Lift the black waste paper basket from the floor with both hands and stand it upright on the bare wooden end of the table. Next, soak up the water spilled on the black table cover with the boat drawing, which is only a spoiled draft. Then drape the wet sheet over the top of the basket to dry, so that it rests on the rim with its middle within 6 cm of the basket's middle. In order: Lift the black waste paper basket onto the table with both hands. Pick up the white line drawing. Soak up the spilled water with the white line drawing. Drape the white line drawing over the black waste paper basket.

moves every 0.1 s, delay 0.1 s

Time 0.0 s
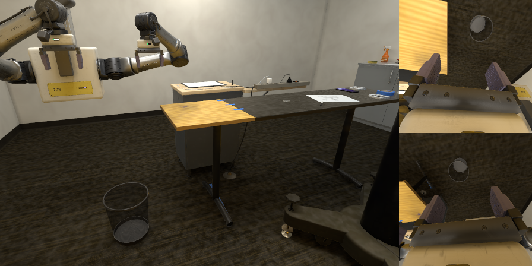C521 R378516460500600500406500466095e305506456 L444520517501600500406501466094e471512584

hold
B500501498
B500504492
B500509483
B500513474
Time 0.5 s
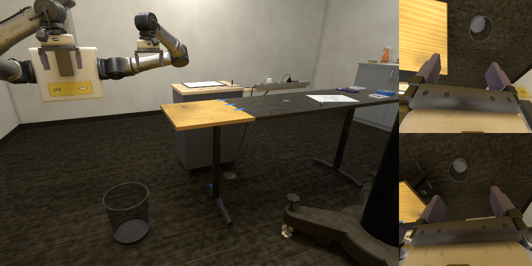C521 R377516459500600500405500469095e304506457 L444521514501600500405500468094e473512581

B500518467
B499522459
B498526452
B497530445
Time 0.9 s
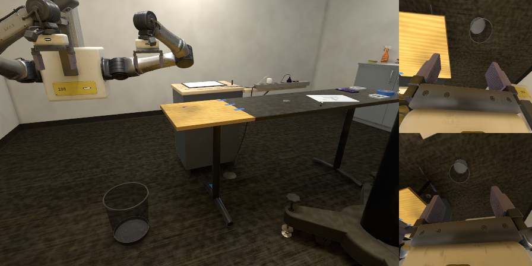C521 R372516456500600500402500480095e299506463 L445520503501600500402501479094e482512565

B495535439
B492538434
B490541429
B488543425
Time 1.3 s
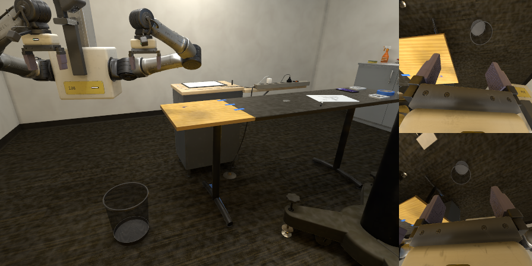C521 R364516456500600500400500500095e294506477 L445520487501600500400501499094e493512542

B484545421
B481546419
B478546418
B474544417
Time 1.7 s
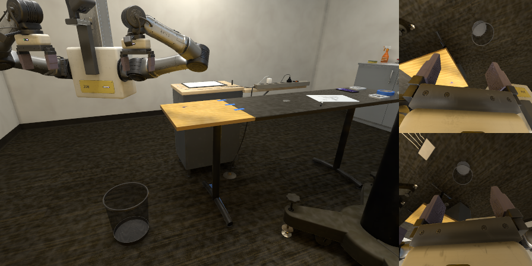C521 R354516462500600500403500524095e291506499 L441520473500600499403501523094e500512514

B471542417
B470540419
B469537421
B468533423
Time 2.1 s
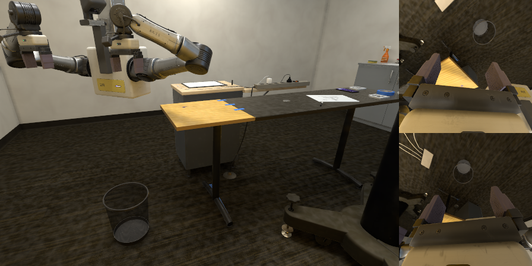C521 R345516476500600500412500547095e293506528 L431520466500600499411501546094e499512491

B468529427
B469525431
B471521437
B474517443
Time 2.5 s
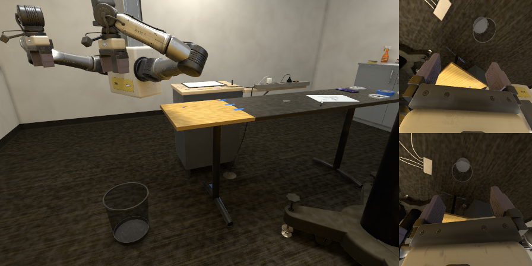C521 R338516494500600500423500564095e298506555 L420520465500600499423501564094e492512476

B477514449
B479511456
B482508464
B487506472
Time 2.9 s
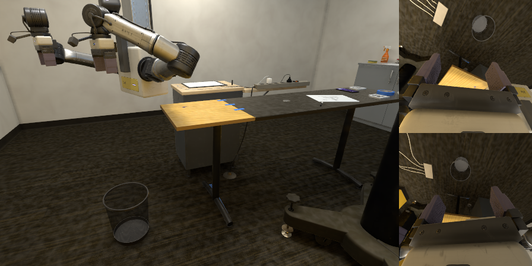C521 R334516507500600500433500574095e303506573 L412520468500600499432501574094e484512468

B491504479
B494502488
hold
hold
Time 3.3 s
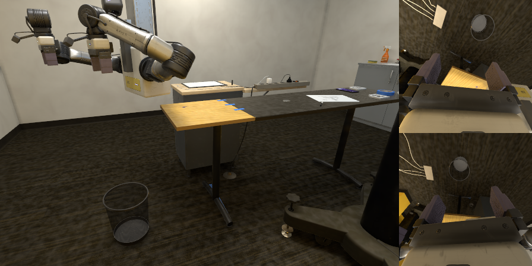C521 R333516511500600500436500577095e304506579 L409520469500600499436501576094e481512467

hold
hold
hold
hold
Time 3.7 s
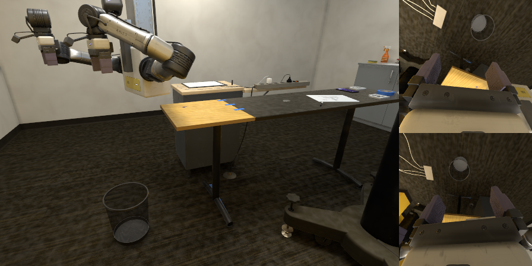C521 R333516511500600500436500577095e304506578 L409520469500600499435501576094e481512467

R502511501e496501504 L500510502
R504523502e492501508 L500522503
R505536503500501500500e490500511 L499535504
R506545504e490500512 L498544506500501500500
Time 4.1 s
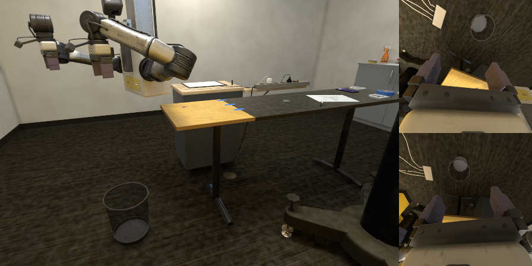C521 R335525512500600500436500577095e302506581 L409529470500600499435501576094e484514467

R507550505500501500500e490510508 L499549507
R508550505e491521504 L499550506
R508551505500501499500e492527502 L499550505500501500500
R508552506500502499500 L499550505
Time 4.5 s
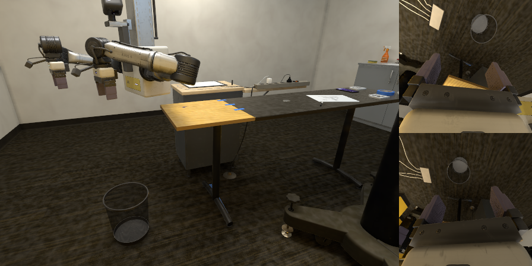C521 R338548514500600500437500578095e298514584 L408551472500600499437501577094e488521468

R509551507500502500500 L499548506500501501500
R509552507500502500500 L499549507500501501500
R510551507 L499549507500502500500
R510551507500502500500 L498548506
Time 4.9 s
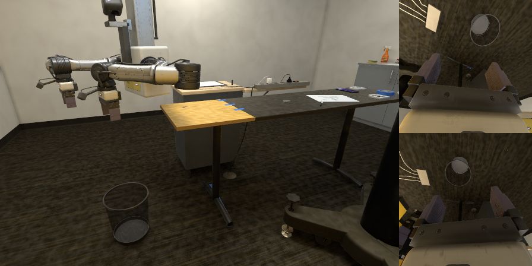C521 R342570517500600500440500580095e296527584 L408572475500600499438501579094e489526468

R510550508500502500500 L497548506500502500500
R510549509500502500500 L498548506500502500500
R511550510500502500500 L498548506500502500500
R512550510500502500500 L498547506500502501500e489508495
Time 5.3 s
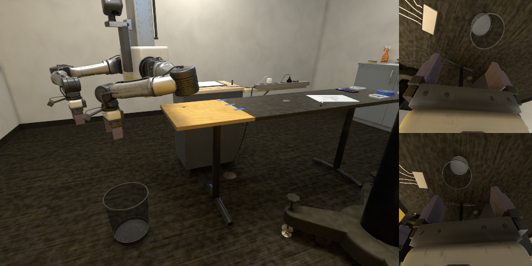C521 R346592521500600501442500582095e297540585 L407594478500600499440501580094e485530467

R513549510500502500500 L499547507500502501500e487508495
R513549511500503500500 L499547506500503500500
R513549512500503500500 L498548506500503500500
R513548513499503500500 L497547507500503500500
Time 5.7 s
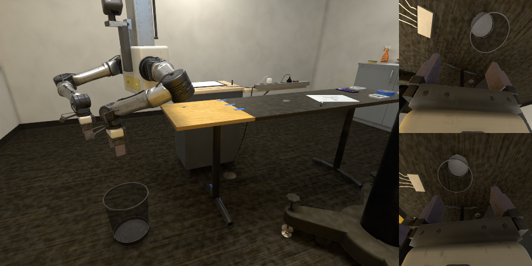C521 R352614525500600501446499584095e300553585 L406615480500600499444501583094e478535464

R514548513499503500500 L497547507500503500500
R515548513500503500500 L497547507500503501500e478517495
R515548513500503500500 L497547507500503501500
R515547514500503500500e513528505 L497546506499504500500
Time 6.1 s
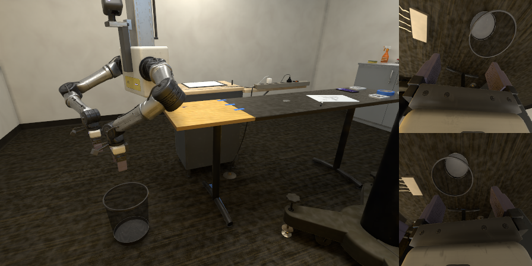C521 R358635531500600500449500586095e304567587 L405635483500600500447500585094e469544462

R515547515500503500500e514527505 L498546507500504500500
R515547516500504500500e515528506 L498546507500504500500
R516547516500504500500e516529508 L498546506500504500500
R517546516500504500500e518528508 L498546506500504500500
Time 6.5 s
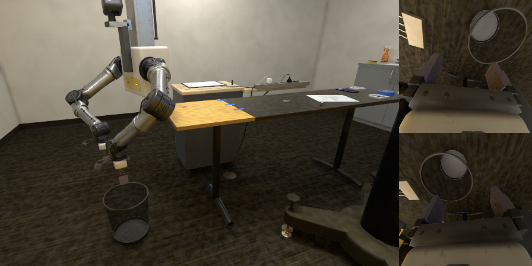C521 R365655538500600501454499589095e311579590 L404656486500600499453501588094e458554463

R517547517499504500500e519528509 L498547506500504500500
R516547518499504500500e520528510 L497547506500504501500
R514547517500503500500e522527510 L496548506499504501500
R514547515500503500500e524526510 L497548506499504500500
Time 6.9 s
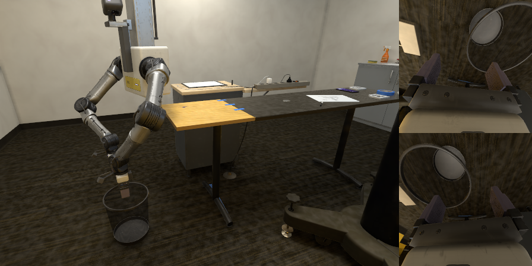C521 R372676545500600500459499591095e320591594 L402677489500600499458501591094e449567467

R512546513500503500500e525524508 L497546505500503500500
R510544510e525521507 L498544503500503500500
R506535506500501500500e522515505 L499534501
R504524504e517510503 L499523500
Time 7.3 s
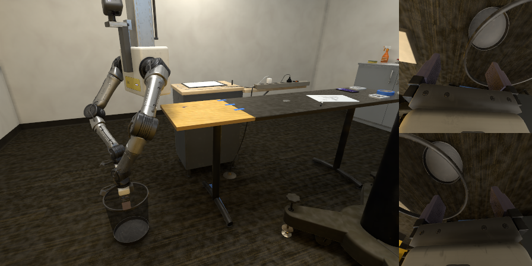C521 R376695550500600501462499593095e331601597 L401695490500600499462501593094e440579473

R501512501499501500500e508505502 L500512499
R500504499
hold
hold
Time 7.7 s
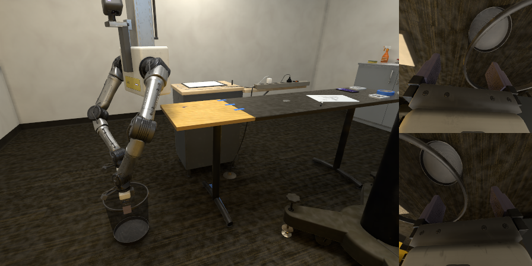C521 R377698550500600500463500593095e333602597 L401698490500600499462501593094e439581475

R501508500499500499485 L500507500501500501485
R502517499498500499462 L500516501502500501462
R503523500497500499500 L500522502503500502500
R502525500497500499460 L501524502504500502460
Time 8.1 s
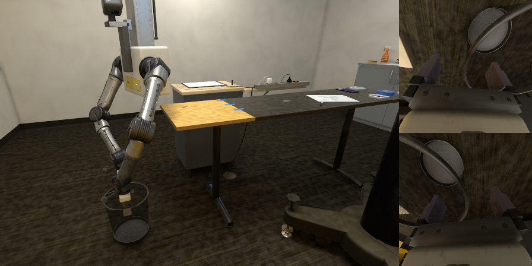C521 R377704550501600497463503593085e338605598 L401704490498600502462498592094e437585478

R502522499497500499460 L501521501503500501500
R502516498497500499500 L500516500502500501460
R500509499 L500509499501500501467
hold
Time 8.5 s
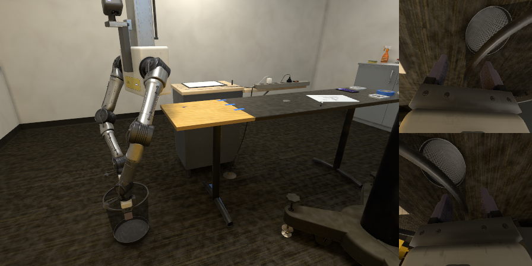C521 R378712549503600494463507593049e344607599 L402711491496600506462494592059e434590482

L500500500
R500500500500500500460 L500499500500500500460
R500500500500500500460 L500500500500500500460
R500500500500500500464 L500500500500500500465
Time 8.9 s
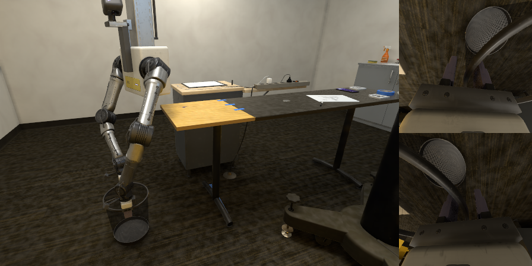C521 R378712549503600494463507593027e344607599 L401711491496600505462494592026e434590482

hold
hold
hold
hold
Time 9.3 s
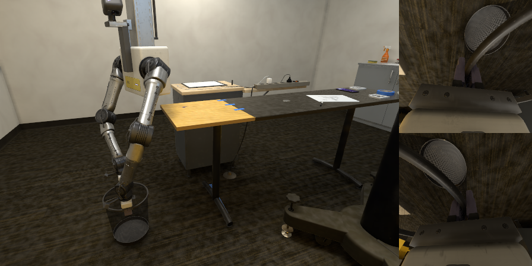C521 R378711548503600493463507593008e344607599 L401711492496600506464493593007e434590482

hold
R502489503501499500500e487495498 L501488497
R501476503e475490499 L500475497
R498462501e466485500 L498461495
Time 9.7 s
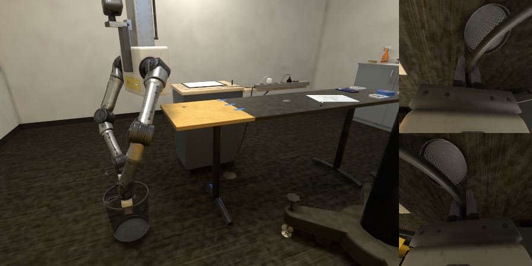C521 R378707549503600493463507593008e339605598 L402707492496600506465493594007e437586479

R497453500501499500500e463482501 L496451494
R496448499501498500500e463480500 L496446494499495500500e520463475
R496448500501498500500e467479498 L497446495499494500500
R495447500501497500500e469477497 L496446496500494500500
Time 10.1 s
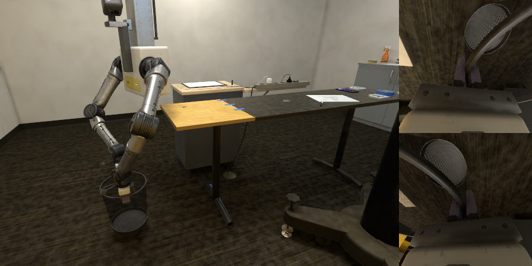C521 R376685548503600493461508592008e324597598 L401685492497600506464493593007e445572469

R493448500501497500500e471475496 L495446496500493500500
R491448498501496500500e473474495 L494447496499493500500
R489448497501496500500e474472495 L493447497499492500500
R486448496501495500500e475470495 L492447498499491500500
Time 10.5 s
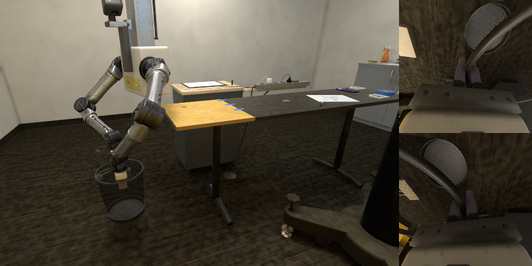C521 R372663547504600493457508590008e312586597 L400663492497600506460493591007e452558463

R484448495501494500500e476468495 L491448499499490501500
R482449494501493500500e477467495 L490450499499490501500
R480450493501493500500e478466496 L489450499500490500500
R478450492501493500500e480464498 L488450499500489500500
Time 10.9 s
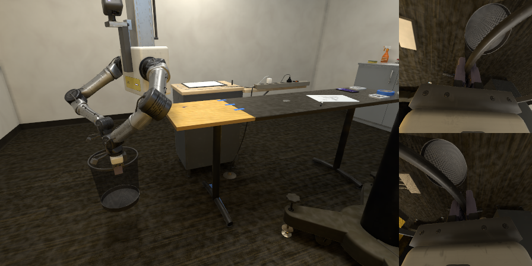C521 R364641544505600494449507586008e301572596 L397641492496600506452493587007e459548461

R477451491501492501500e481463499 L487451500499489501500
R476452490500492501500e483464500 L487453500499489500500
R476453490500492501500e484464501 L487453500499488500500
R476452490500492501500 L487452500499489500500
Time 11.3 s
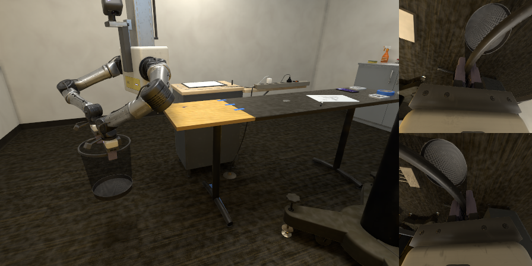C521 R353621540505600495440507579008e293557597 L392621492495600505441493581007e461540460

R477452491501492500500 L487451500499489500500
R478451492501493500500 L488450499499489500500
R480450492500493501500 L489449499499490500500
R483449493500494501500e493465503 L491449499499491500500
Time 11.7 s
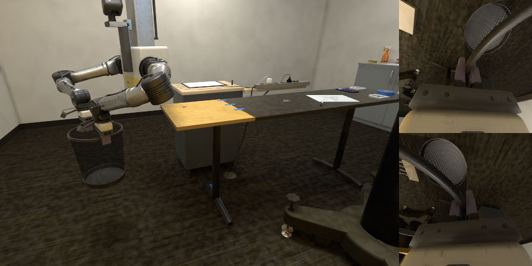C521 R344600537506600495431507572008e288543599 L387600493495600505433493574007e462533460

R485448495500495501500e494464503 L493448498500492500500
R487447496500496501500e495466504 L494447497500492500500e502477500
R488447498501496501500e496469504 L496446498499493500500
R489446499500497501500e498467505 L497445497499494500500e500485501
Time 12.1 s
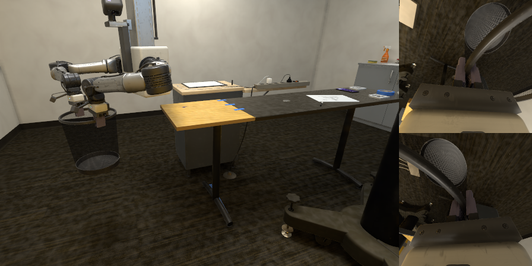C521 R338578534506600496427507568008e286529600 L385578493495600505429493570007e462523459

R491448500500498501500 L498446497499494500500e501479502
R493448501 L499447497
R494451501501499501500 L500450496
R495461501 L501461496
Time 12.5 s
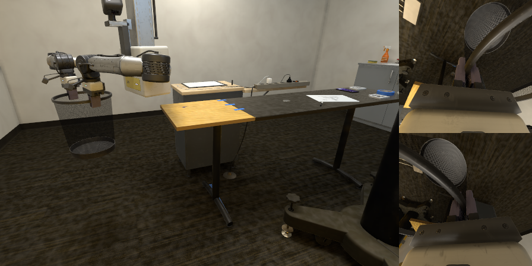C521 R336556533506600496425508566008e286516601 L384556494495600505427493568007e461515460

R496472502 L501472496499496500500
R496486503 L501485496
R497495503
R497499503
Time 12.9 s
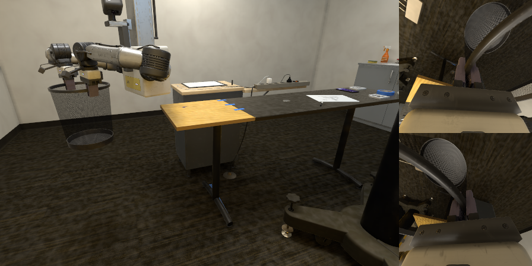C521 R336549533506600495425507566008e287512601 L383549494494600505427493568006e461512460

hold
L502498496
R497496503 L502495496e503494501
R497491503e499490503 L502490496e503489501
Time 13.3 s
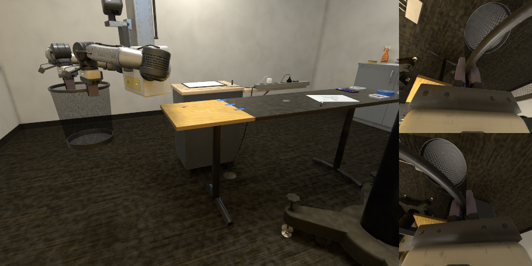C521 R336548533506600495425507566008e287512601 L384548494494600505427493568006e461511461

R496484503e499483503 L502484496e503484501
R496479502e499479503 L502478496e503479501
R496474502e499476503 L501473495e502477501
R497474503e499477503 L502473495e502478501
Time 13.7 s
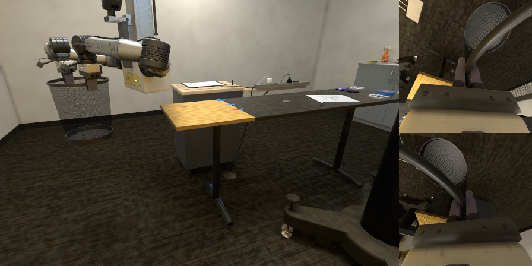C521 R336540533506600495425507566008e287503601 L384539494494600505427493568006e461503461

R497477503e499478503 L502477496e503479501
R497481503e499481503 L502480496e503481500
R497481503e499481503 L502480496e502481500
R497481503e499480503 L502480496e502481500
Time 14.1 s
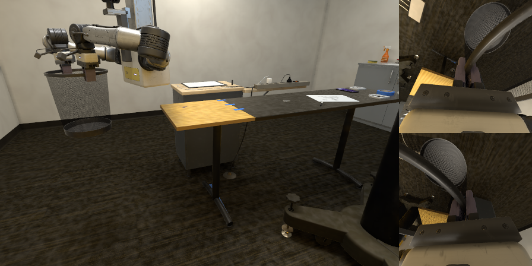C521 R336531533506600495425507566008e287495601 L384530494494600505427493568006e461495461

R496480503e499479503 L502479496e503480500
R497478503e499479503 L502477496e502479500
R497478503e499478503 L502477496e502478500
R497478503e499478503 L501478496e503478500
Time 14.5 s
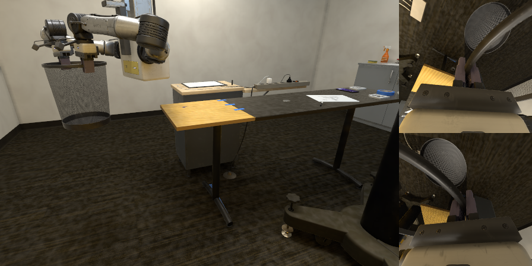C521 R336521533506600495425508566008e287486601 L384521494494600505427493568006e461486461

R496479503e499479503 L501478496e503479501
R497482503e499482503 L502482496e503483500
R497482503e499482502 L502482496e503482500
R497481503e498480502 L502481496e503480500
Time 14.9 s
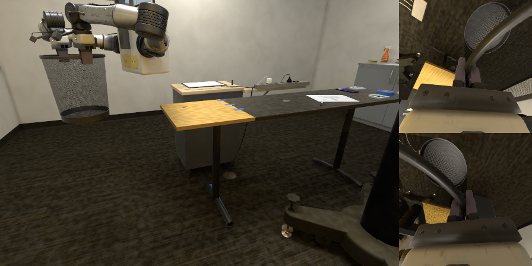C521 R336513533506600496425507566008e287477601 L384513494494600505427493568007e461477461

R497484502e498481503 L502483496e503481500
R497491503e498488503 L502490496e503488500
R497497503
hold
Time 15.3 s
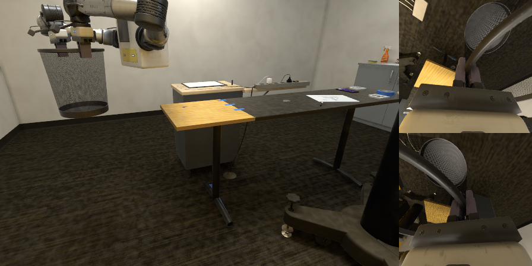C521 R336509533506600496425507566008e287472601 L384509494494600505427493568007e461472461

L502498496
hold
hold
hold
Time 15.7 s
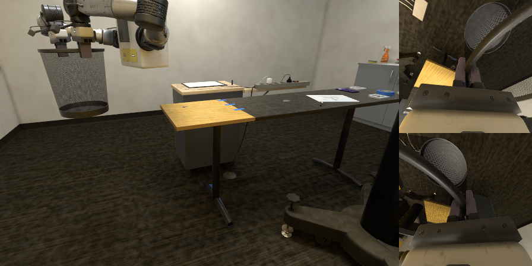C521 R336509533506600496425507566008e287472601 L384509493494600505427493568007e461472461

B496502500
B489504499
B481506498
B475509497
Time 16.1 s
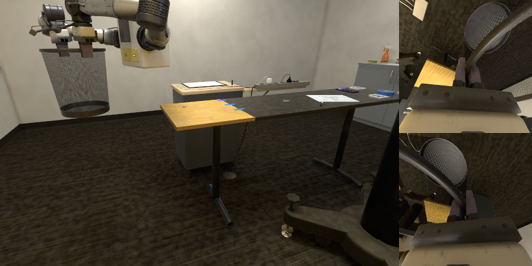C521 R340509535506600495425507566008e291472603 L387509495494600505427493568007e465472462

B469512497
B464514497
B458515496
B453516495
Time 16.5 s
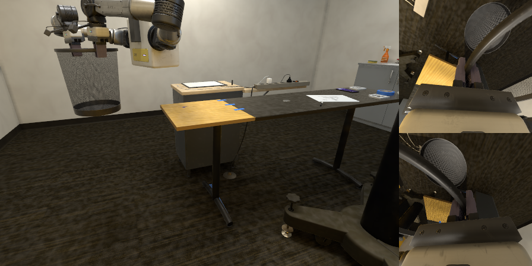C521 R355509541506600495426507567008e307472610 L402508501494600505428493569006e479472467

B448518495
B444520495
B440521494
B437521494
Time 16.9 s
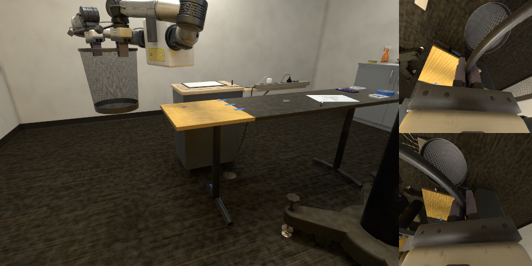C521 R378509551506600495427507568008e330472621 L424509510494600505429493570006e500472475

B434522493
B433522493
B432522493
B431522494
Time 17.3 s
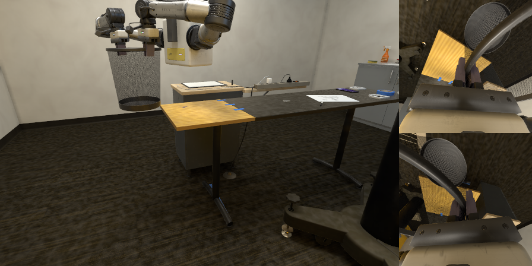C521 R405509563506600495428507569008e359472634 L450509521495600505430493571006e526472485

B430522494
B431521493
B432520493
B435519494
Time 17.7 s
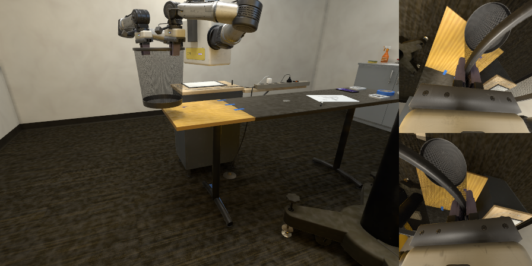C521 R433509576506600495430507571008e389472647 L478509533495600505432493573006e553472495

B438519494
B441517494
B444515495
B449514495
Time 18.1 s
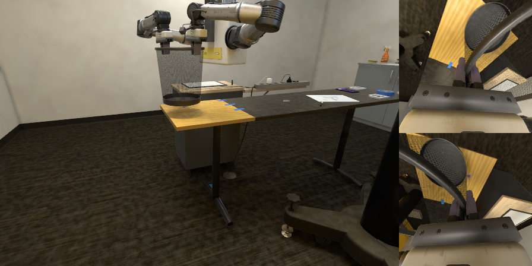C521 R458509586506600495431507572008e415472658 L502509543495600505433493574006e576472503

B454513495
B459511496
B465509497
B471507497
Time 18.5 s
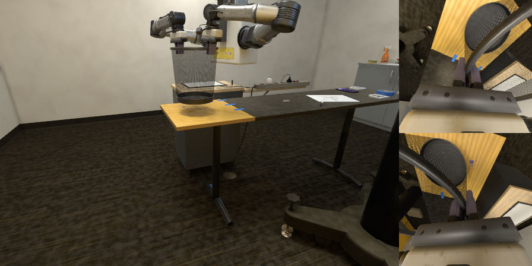C521 R475509594505600495432507573008e432472666 L518509549495600505434493575006e592472509

B478506498
B484505499
B491502499
hold
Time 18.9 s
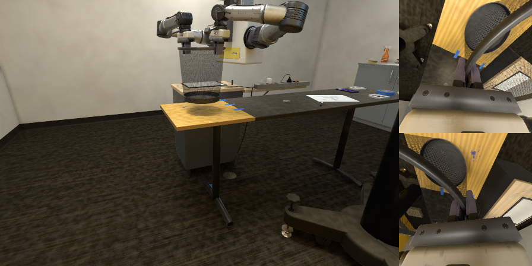C521 R482509596506600495432508573008e440472670 L525509552495600505434493575006e598472512

hold
hold
hold
hold
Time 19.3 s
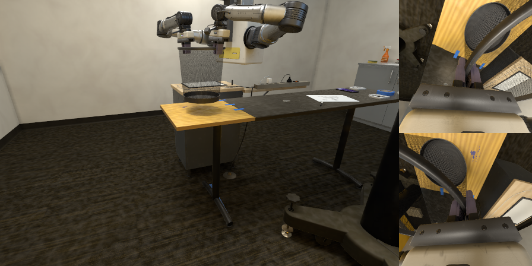C521 R481509596505600495432507573008e440472670 L524509552495600505434493575006e598472511

hold
hold
hold
hold
